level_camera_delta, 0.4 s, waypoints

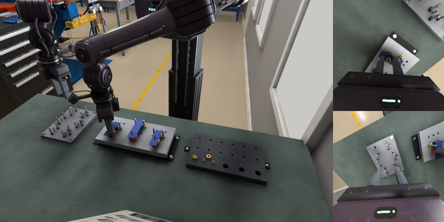R -387 411 638, 0 100 0, 84 0 -55, 38. L -203 493 539, 0 100 0, -25 0 97, 22. Base. Camera 571, 0 61 79, 100 0 0

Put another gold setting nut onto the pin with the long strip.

R500500500500500500500 L502468500500499500500 B500500500
